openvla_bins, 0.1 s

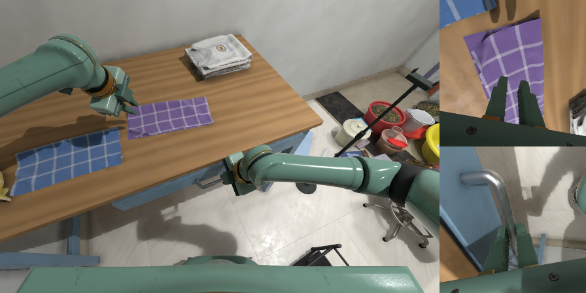R 19 105 583, -36 30 88, 36 92 -16, 12. L -261 -117 533, 7 19 98, 17 -97 18, 16. Base. Head 0 57. Camera 1275, 0 -54 -84

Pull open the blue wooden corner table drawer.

129 129 127 128 128 128 0 128 128 128 128 128 128 36 128 128 128 128 128
